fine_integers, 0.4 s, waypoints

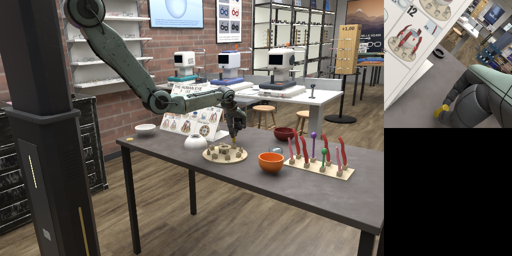R 732 -202 849, 0 0 -100, 100 0 0, 3, tips 19 39 148, 22 69 150, 8 53 85, -13 48 76. Base. Camera -508 -893 1314, 75 59 -29, 61 -79 -4
73212,-20227,84872,-22213,-22209,-2,251,1919,3901,14811,2162,6858,14987,804,5266,8506,-1349,4843,7556,0,0,0

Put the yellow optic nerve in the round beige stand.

73183,-20144,88628,-22209,-22217,1,0,2111,5172,14439,2359,5575,14591,808,5277,7823,-1347,4946,7042,0,0,0
